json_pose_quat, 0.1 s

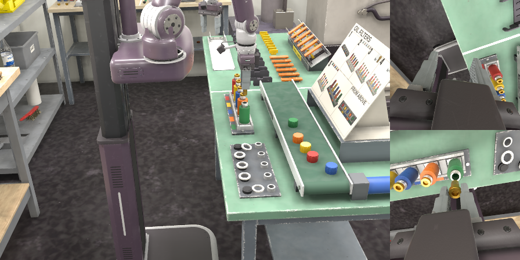R 335 -2 1042, -1 0 -100, -1 -100 0, 21. L 245 476 1110, 0 1 -100, 84 -54 0, 57. Base. Camera 118 -1517 1683, 2 88 -47, 100 -4 -4
{"right": {"position": [0.335, -0.002, 1.042], "rotation": [0.002, 1.000, -0.004, -0.005], "gripper": 0.021}, "left": {"position": [0.245, 0.476, 1.110], "rotation": [0.003, -0.879, -0.477, -0.001], "gripper": 0.057}, "base": [0.000, 0.000, 0.000]}

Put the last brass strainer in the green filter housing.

{"right": {"position": [0.335, -0.002, 1.041], "gripper": 0.000}}
